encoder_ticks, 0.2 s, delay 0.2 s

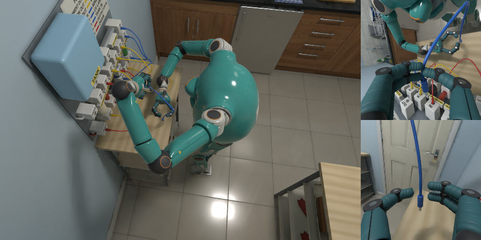R joints 56 41 -65 115 129 -24 4, 295 126 988, -21 97 -11, 94 23 25, 25, tips 0 -22 129, 12 20 131, -12 20 131. L joints 96 78 -42 102 -36 87 142, 351 132 1278, -15 -69 -71, 15 70 -70, 0, tips 0 11 130, 12 -4 131, -12 -5 131. Torso joints 479. Base. Camera 104 743 2109, 7 -48 -88, -99 -15 0
2689,2519,1307,3356,3519,1780,2094,25,0,-22,129,12,20,131,-12,20,131,3139,2931,1565,3206,1635,3040,3660,0,0,11,130,12,-4,131,-12,-5,131,479,0,0,2048

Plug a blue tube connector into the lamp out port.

2696,2512,1297,3356,3512,1792,2102,24,0,-22,129,12,20,131,-12,20,131,3139,2931,1565,3206,1635,3040,3660,0,0,4,126,12,1,128,-12,1,128,479,0,0,2048
